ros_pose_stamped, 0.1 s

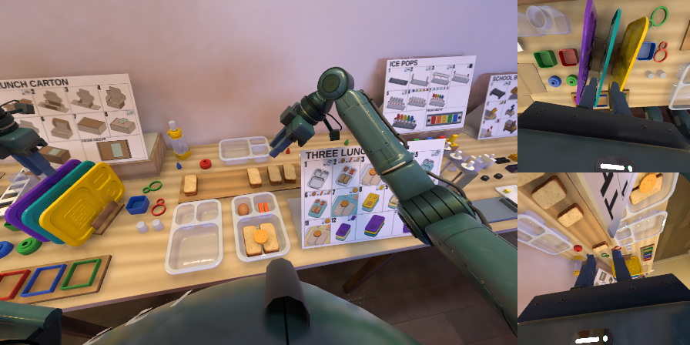R 539 7 253, -2 57 -82, -100 -3 0, 30. L 419 610 224, 0 0 -100, -3 -100 0, 26. Base. Head 6 45. Camera 111 8 579, 71 7 -70, 10 -100 0
right_pose: {position: {x: 0.5386, y: 0.0067, z: 0.2532}, orientation: {x: -0.685, y: 0.664, z: 0.215, w: 0.209}}
right_gripper: {position: 0.0305}
left_pose: {position: {x: 0.4193, y: 0.6102, z: 0.2242}, orientation: {x: -1.000, y: 0.017, z: 0.001, w: 0.000}}
left_gripper: {position: 0.0255}
base: {forward: 0.0000, left: 0.0000, turn_left: 0.000}
head: {pan: 0.099, tilt: 0.779}

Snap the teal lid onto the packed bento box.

right_pose: {position: {x: 0.5374, y: 0.0086, z: 0.2522}, orientation: {x: -0.685, y: 0.664, z: 0.215, w: 0.209}}
left_pose: {position: {x: 0.4193, y: 0.6102, z: 0.2232}, orientation: {x: -1.000, y: 0.018, z: 0.001, w: 0.001}}
base: {forward: 0.0001, left: 0.0000, turn_left: 0.000}
